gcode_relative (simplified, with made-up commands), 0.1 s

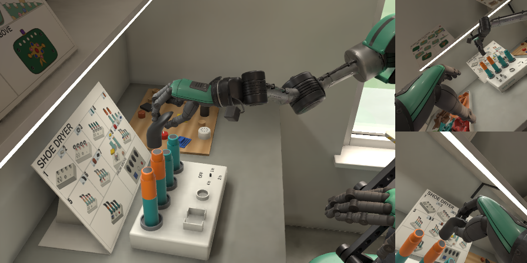R 746 -184 326, 49 -34 -80, 64 -48 60, 16, tips 15 30 124, 24 61 125, 7 61 125, -10 43 56, -22 42 51. L 553 245 312, 41 -46 -79, -52 59 -62, 96, tips 15 12 123, 21 -106 124, 4 -106 125, -13 -107 122, -28 -104 102. Base. Camera 988 580 806, -33 -77 -54, -92 39 1

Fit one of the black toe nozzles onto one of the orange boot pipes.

T1 G91 G1 X8.6 Y12.0 Z-0.9 A0.0 B0.0 C0.0 S1.2
